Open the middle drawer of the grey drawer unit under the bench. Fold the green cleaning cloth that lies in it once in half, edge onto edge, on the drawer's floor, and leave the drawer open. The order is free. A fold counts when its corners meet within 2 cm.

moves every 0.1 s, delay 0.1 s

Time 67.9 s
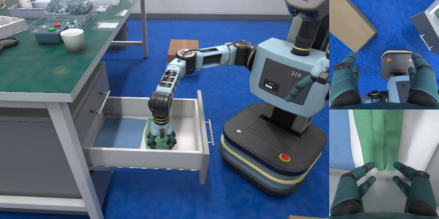C537 R498670413500600500600500509040t519472631i519528631m481528631r481472631e525611485 L603590373500600500433500574112t519566631i519434631m481434631r481566631e672566362

R501501501t500505500i500495500m500495500r500505500
R502503501
R503505501t500505500m500495500r500505500
R505506501t500505500i500496500m500495500r500505500
R505507501500500501500t500505500i500496500m500495500r500505500
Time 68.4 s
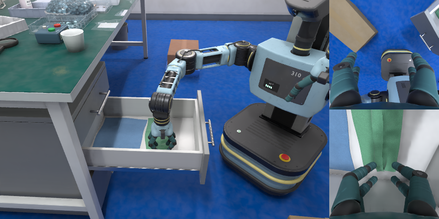C537 R499672413500600500600500509030t519477631i519524631m481523631r481477631e525611485 L603590373500600500433500574112t519566631i519434631m481434631r481566631e672566362

R506507501t500505500i500496500m500495500r500505500
R506508501t500505500i500496500m500495500r500505500
R505508501t500505500i500496500m500495500r500505500
R505508501t500505500i500496500m500495500r500505500
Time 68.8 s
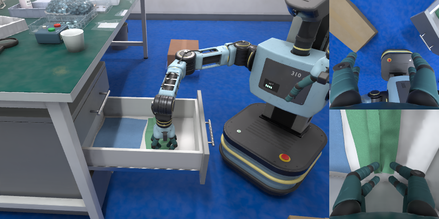C537 R501675413499600500600501509019t519484631i519519631m481517631r481483631e525612486 L603590373500600500433500574112t519566631i519434631m481434631r481566631e672566362

R504508501500500501500t500505500i500496500m500495500r500505500
R504509501t500505500i500496500m500495500r500505500
R504509501t500505500i500496500m500495500r500505500
R503509501t500505500i500496500m500495500r500505500
